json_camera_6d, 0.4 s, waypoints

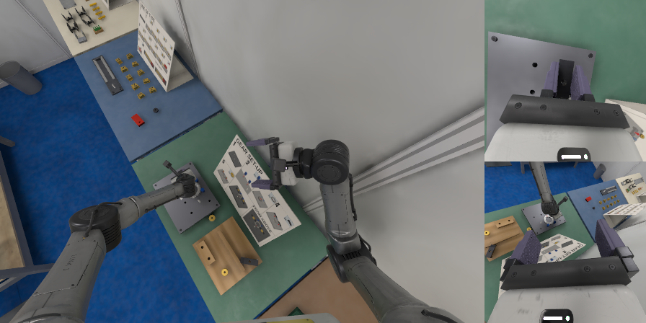R 35 6 507, -87 2 50, -13 -98 -18, 94. L -285 62 948, -37 -21 91, 82 -53 21, 24. Base. Camera 990, 0 -36 -93
{"right": {"position": [0.035, 0.006, 0.507], "rotation": [-0.481, 0.217, -0.849, -0.129, -0.976, -0.176], "gripper": 0.094}, "left": {"position": [-0.285, 0.062, 0.948], "rotation": [-0.441, -0.819, -0.368, 0.819, -0.535, 0.209], "gripper": 0.024}, "base": [0.000, 0.000, 0.000]}

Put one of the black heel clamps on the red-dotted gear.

{"right": {"position": [0.035, 0.005, 0.507], "rotation": [-0.481, 0.217, -0.849, -0.129, -0.976, -0.176], "gripper": 0.094}, "left": {"position": [-0.286, 0.068, 0.964], "rotation": [-0.440, -0.819, -0.368, 0.819, -0.535, 0.209], "gripper": 0.000}, "base": [0.000, 0.000, 0.000]}
